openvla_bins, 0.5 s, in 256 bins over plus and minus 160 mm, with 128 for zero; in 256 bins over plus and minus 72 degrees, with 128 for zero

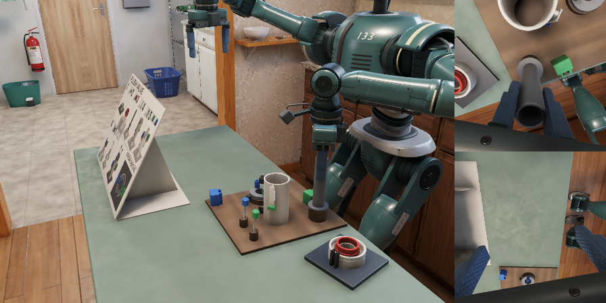R -55 -307 1225, 3 92 40, 81 -26 53, 110. L 212 44 907, 2 91 41, 22 -40 89, 28. Base. Camera 546, -3 -91 -40

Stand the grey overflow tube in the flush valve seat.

128 128 128 128 128 128 255 127 106 118 128 128 128 0 128 128 128
